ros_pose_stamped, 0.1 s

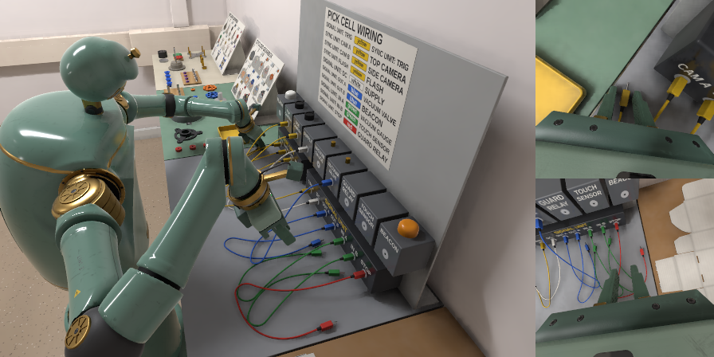R 455 -379 257, 50 0 -87, 0 -100 0, 22. L 602 341 19, 46 20 -87, 40 -91 0, 29. Camera 281 -844 742, 23 78 -58, 96 -29 0
right_pose: {position: {x: 0.4547, y: -0.3786, z: 0.2566}, orientation: {x: 0.966, y: 0.000, z: 0.257, w: 0.000}}
right_gripper: {position: 0.0217}
left_pose: {position: {x: 0.6017, y: 0.3407, z: 0.0185}, orientation: {x: -0.945, y: -0.200, z: -0.254, w: 0.053}}
left_gripper: {position: 0.0287}

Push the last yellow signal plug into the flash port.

right_pose: {position: {x: 0.4546, y: -0.3787, z: 0.2565}, orientation: {x: 0.966, y: 0.000, z: 0.257, w: 0.000}}
left_pose: {position: {x: 0.6017, y: 0.3405, z: 0.0187}, orientation: {x: -0.945, y: -0.200, z: -0.254, w: 0.052}}
left_gripper: {position: 0.0000}
